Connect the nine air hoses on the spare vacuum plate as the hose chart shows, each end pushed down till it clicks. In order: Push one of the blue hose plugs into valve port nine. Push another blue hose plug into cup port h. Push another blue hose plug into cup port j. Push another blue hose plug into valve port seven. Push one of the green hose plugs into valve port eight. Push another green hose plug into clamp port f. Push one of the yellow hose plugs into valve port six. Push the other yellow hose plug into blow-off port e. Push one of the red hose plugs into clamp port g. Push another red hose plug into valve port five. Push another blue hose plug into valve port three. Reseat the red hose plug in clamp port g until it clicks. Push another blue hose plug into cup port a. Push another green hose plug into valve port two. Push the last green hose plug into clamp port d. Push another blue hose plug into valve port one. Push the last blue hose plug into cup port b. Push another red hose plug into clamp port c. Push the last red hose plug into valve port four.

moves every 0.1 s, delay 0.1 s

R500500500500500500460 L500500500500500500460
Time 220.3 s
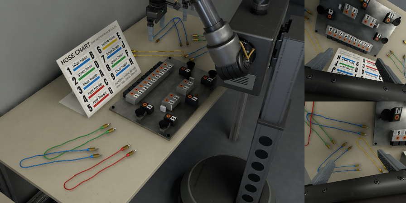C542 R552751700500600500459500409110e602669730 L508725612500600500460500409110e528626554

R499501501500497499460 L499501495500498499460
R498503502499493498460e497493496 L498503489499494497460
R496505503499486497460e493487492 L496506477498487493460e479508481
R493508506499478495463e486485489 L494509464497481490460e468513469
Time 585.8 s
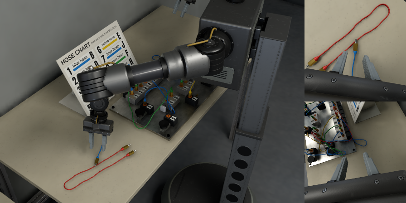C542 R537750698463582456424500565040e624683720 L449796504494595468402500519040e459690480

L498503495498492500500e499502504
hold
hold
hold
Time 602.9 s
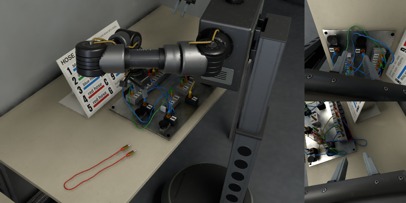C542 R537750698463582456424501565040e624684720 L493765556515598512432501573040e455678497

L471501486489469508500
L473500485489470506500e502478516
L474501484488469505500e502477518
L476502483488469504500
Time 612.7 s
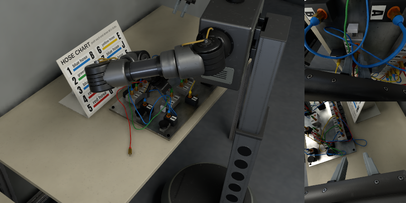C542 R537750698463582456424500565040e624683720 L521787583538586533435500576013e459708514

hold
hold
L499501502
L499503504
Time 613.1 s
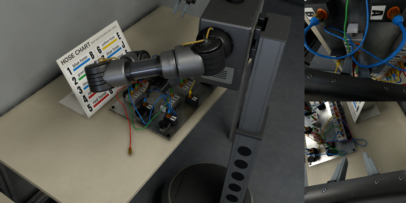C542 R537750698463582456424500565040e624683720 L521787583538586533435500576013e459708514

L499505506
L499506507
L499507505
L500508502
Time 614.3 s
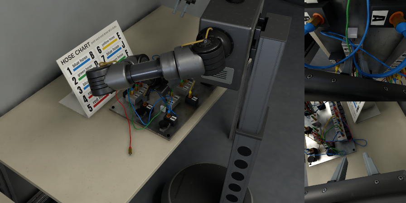C542 R537750698463582456424500565040e624683720 L521791583538586533435500576013e460712513

hold
L500500500
L500502500
L500504500
L500505500
L500505499
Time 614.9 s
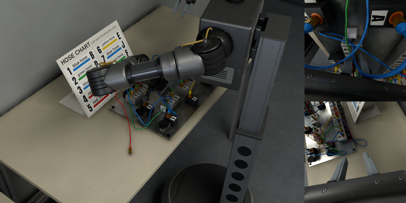C542 R537750698463582456424500565040e624683720 L521792583538586533435500576013e460712513

L500506499
L500508499
L500509499
L500508499
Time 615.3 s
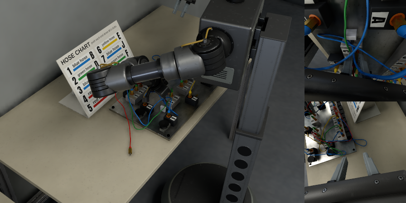C542 R537750698463582456424500565040e624683720 L521794583538586533435500576013e460714512

L500509499
L500511499
L500512499
L500511499
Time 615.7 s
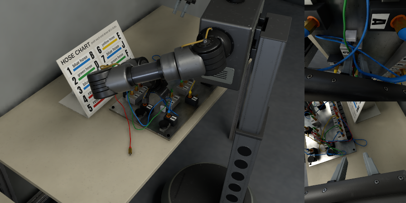C542 R537750698463582456424500565040e624683720 L521795583539586533435500576013e461715512

hold
hold
hold
L500507499
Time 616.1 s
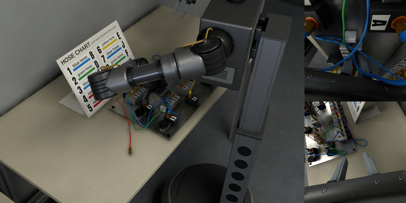C542 R537750698463582456424500565040e624683720 L521795583539586534435500576013e461715512

L500504499
L500501499
L500499499
L500498499
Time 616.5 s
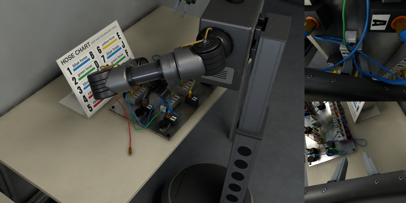C542 R537750698463582456424500565040e624683720 L521795583539586533435500576013e461715512

hold
hold
L500500499
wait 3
L500500500
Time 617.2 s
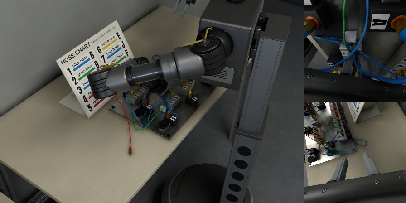C542 R537750698463582456424500565040e624683720 L521795583538586533435500576013e461715513

hold
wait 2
L500500500500500500510
L500500500500500500509
hold
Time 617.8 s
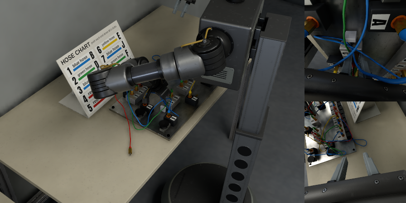C542 R537750698463582456424500565040e624683720 L521795583538586533435500576023e461715513

hold
L500499499
L498494497
L495486495
L492476492
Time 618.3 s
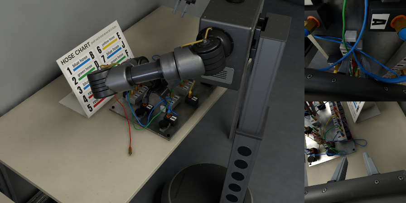C542 R537750698463582456424500565040e624683720 L521794583538587532435500576022e460714512

L490467491
L491459492
L493455495
L497455498e492460500
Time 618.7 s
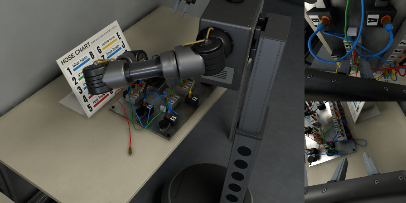C542 R537750698463582456424500565040e624683720 L517782580538587533435500576022e457705508

L499460499
L500470500
L500480500
L500490500
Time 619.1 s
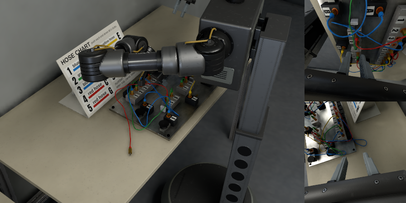C542 R537750698463582456424500565040e624683720 L517767579538587533435500576022e455691508

hold
hold
hold
L492501499498497502518
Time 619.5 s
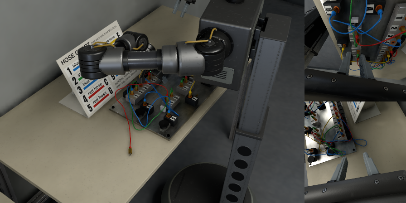C542 R537750698463582456424500565040e624683720 L516764579538587532435500576022e455689508

L480501498495494505500
L462501494491488509500
L448502489488483512500
L439502479485479513500
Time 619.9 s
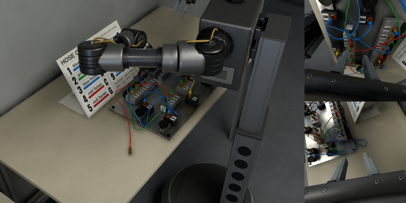C542 R537750698463582456424500565040e624683720 L507765578528592529427501568040e455685509

L436502468482477513500e501468497
L443501454481477511500
L453501444481478510500
L467504435481479508500
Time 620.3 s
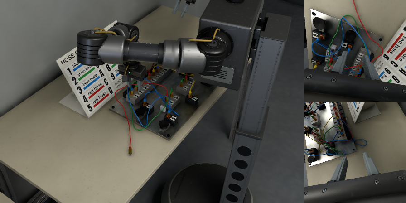C542 R537750698463582456424500565040e624683720 L483765564506599511410501543040e455674507

L478509431481480507500e502491487
L491518430481481505500e501493493
L502527433482482504500e500505500
L510536439483483502500e498521502
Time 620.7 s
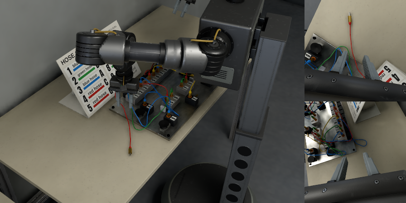C542 R537750698463582456424500565040e624683720 L476770538498599487402501517040e456670500

L514541446484485501500e497534503
L513546460488488500500
L511547473492492500500
L506540486496496500500
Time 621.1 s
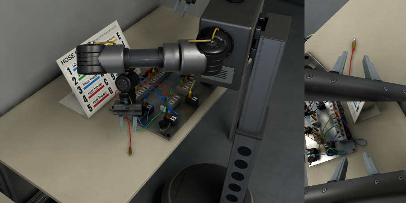C542 R537750698463582456424500565040e624683720 L481787519501595468400501498040e455681501

L503529494
L501515499499500501500
hold
hold
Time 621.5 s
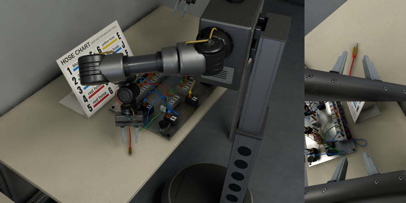C542 R537750698463582456424500565040e624683720 L482797516502594465400500496040e455693502

hold
hold
L500503499501500500488
L500506498
L500512495500499500500
